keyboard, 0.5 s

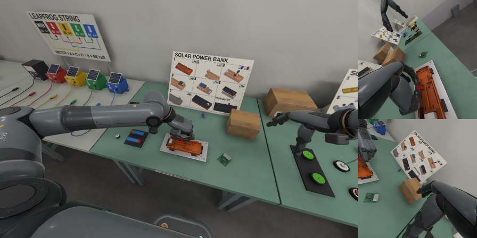R 346 350 241, 0 100 0, -13 0 99, 96, tips 17 -13 122, 29 106 123, 6 107 125, -18 107 121. L 18 481 320, 0 100 0, -100 0 1, 1, tips 17 -33 107, 25 -57 109, 6 -45 63, -13 -42 57. Base. Camera 533, 0 74 68, 100 0 0

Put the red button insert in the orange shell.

L> d18 f15 s28 q4 x1
